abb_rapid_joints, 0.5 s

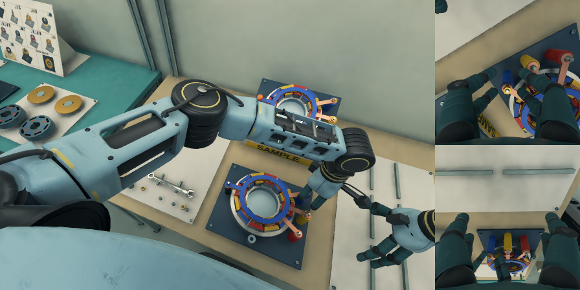R joints 80 86 -106 123 -93 60 36, 351 -291 987, 0 26 -97, -100 1 0, 112, tips 19 -66 132, 19 66 131, -19 66 131, -19 -66 131. L joints 77 -13 -101 64 85 -74 50, 402 -153 977, -4 -7 -100, -88 47 0, 32, tips 18 24 131, 19 -24 131, -19 -24 131, -19 25 131. Torso joints 844. Base. Camera 119 23 1532, 51 21 -83, 38 -93 0
T_ROB_R: MoveAbsJ [80.4,85.6,-106.1,123.2,-92.6,60.0,35.6], vmax, fine, tool0;
T_ROB_R: g_MoveTo 111.7;
T_ROB_R: Set_thumb [18.9,-66.4,131.5];
T_ROB_R: Set_index [18.6,65.7,131.4];
T_ROB_R: Set_middle [-18.6,65.7,131.4];
T_ROB_R: Set_ring [-18.6,-65.9,131.1];
T_ROB_L: MoveAbsJ [77.1,-12.5,-101.1,64.3,85.0,-73.6,49.9], vmax, fine, tool0;
T_ROB_L: g_MoveTo 31.6;
T_ROB_L: Set_thumb [18.5,23.7,131.4];
T_ROB_L: Set_index [18.6,-24.2,131.2];
T_ROB_L: Set_middle [-18.6,-24.0,131.2];
T_ROB_L: Set_ring [-18.6,24.6,131.5];
Set_torso [844.0];
Set_base [0.0,0.0,0.0];

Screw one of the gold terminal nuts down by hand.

T_ROB_R: MoveAbsJ [80.7,85.8,-105.9,123.5,-92.4,60.4,35.6], vmax, fine, tool0;
T_ROB_R: Set_thumb [19.0,-66.3,131.6];
T_ROB_R: Set_index [18.6,65.6,131.5];
T_ROB_R: Set_middle [-18.6,65.6,131.5];
T_ROB_R: Set_ring [-18.6,-66.6,131.2];
T_ROB_L: MoveAbsJ [77.3,-12.8,-101.2,64.1,80.2,-72.8,113.7], vmax, fine, tool0;
T_ROB_L: g_MoveTo 31.5;
T_ROB_L: Set_index [18.6,-24.5,131.1];
T_ROB_L: Set_middle [-18.6,-23.9,131.3];
T_ROB_L: Set_ring [-18.6,24.5,131.5];
Set_torso [841.2];
Set_base [0.2,0.1,0.0];
